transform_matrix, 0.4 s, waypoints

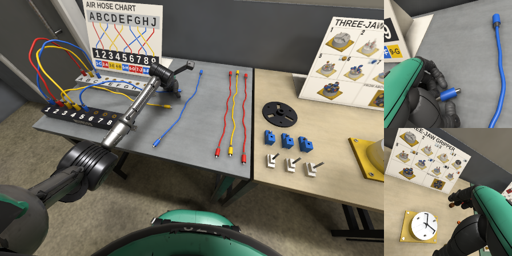R 297 -501 422, 1 0 -100, 86 -51 1, 96, tips 15 -12 123, 21 106 124, 4 106 125, -13 107 122, -28 104 102. L 658 123 -1, 9 -23 -97, -93 -37 0, 13, tips 17 -27 106, 17 -67 108, 6 -44 74, -10 -40 66, -21 -39 60. Base. Head 5 48. Camera 127 6 473, 57 6 -82, 8 -100 -1
right matrix: 0.507 0.862 0.007 0.297 0.862 -0.507 0.000 -0.501 0.004 0.006 -1.000 0.422; gripper: 0.096; thumb: 0.015 -0.012 0.123; index: 0.021 0.106 0.124; middle: 0.004 0.106 0.125; ring: -0.013 0.107 0.122; little: -0.028 0.104 0.102
left matrix: 0.354 -0.931 0.090 0.658 -0.902 -0.365 -0.229 0.123 0.246 -0.001 -0.969 -0.001; gripper: 0.013; thumb: 0.017 -0.027 0.106; index: 0.017 -0.067 0.108; middle: 0.006 -0.044 0.074; ring: -0.010 -0.040 0.066; little: -0.021 -0.039 0.060
base: 0.000 0.000 0.000
head: 0.083 0.842

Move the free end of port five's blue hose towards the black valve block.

right matrix: 0.507 0.862 0.007 0.296 0.862 -0.507 0.000 -0.500 0.004 0.006 -1.000 0.422
left matrix: 0.354 -0.931 0.090 0.658 -0.902 -0.365 -0.229 0.123 0.247 -0.001 -0.969 -0.001; gripper: 0.005; thumb: 0.018 -0.032 0.106; index: 0.018 -0.059 0.108; ring: -0.010 -0.040 0.065; little: -0.021 -0.039 0.059
head: 0.083 0.840
